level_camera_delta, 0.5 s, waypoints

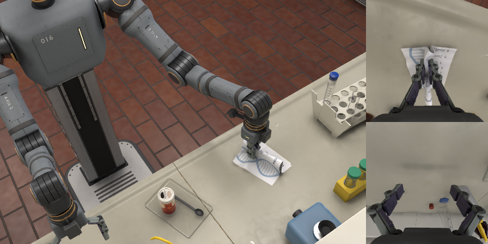R -332 1012 418, 14 96 -23, 85 0 53, 106. L 134 1108 760, 1 100 0, 68 0 74, 6. Camera 2029, -6 78 63, 100 8 0

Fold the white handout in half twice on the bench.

R500500500 L499474498493496500501
